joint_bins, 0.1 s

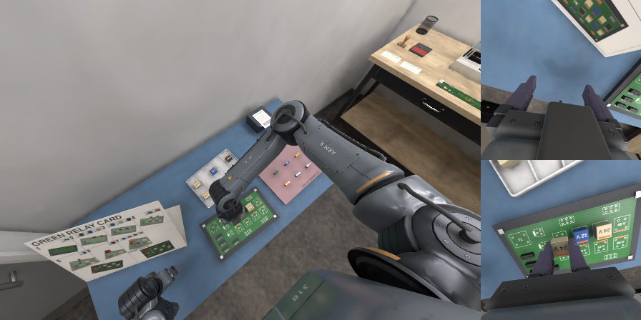R joints 73 18 -120 105 -59 -24 1, 317 -79 935, 0 0 -100, -13 -99 0, 30. L joints -27 5 -5 124 14 -98 2, 276 250 960, 0 0 -100, 17 -99 0, 94. Torso joints 627. Base. Camera 209 -38 1738, 34 -27 -90, -61 -79 0

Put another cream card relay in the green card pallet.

125 127 126 124 132 127 122 57 128 128 128 128 128 128 128 255 128 128 128 128
